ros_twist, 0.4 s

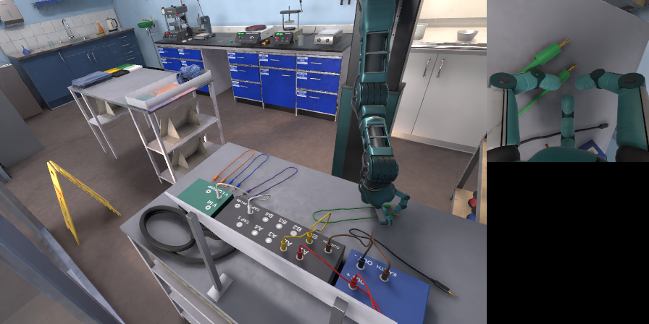R 388 227 839, -20 49 -85, 41 83 38, 24, tips 0 -20 136, 17 10 137, -18 10 137. Base. Camera 1043 224 1503, -59 -54 -60, -59 79 -12

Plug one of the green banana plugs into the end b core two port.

twist: {linear: {x: -0.010, y: -0.007, z: -0.021}, angular: {x: -0.12, y: 0.17, z: 0.00}}
gripper: {position: 0.024}
thumb: {thumb_x: 0.000, thumb_y: 0.000, thumb_z: 0.000}
index: {index_x: 0.000, index_y: 0.000, index_z: 0.000}
middle: {middle_x: 0.000, middle_y: 0.000, middle_z: 0.000}
cmd_vel: {linear: {x: 0.000, y: 0.000}, angular: {z: 0.000}}
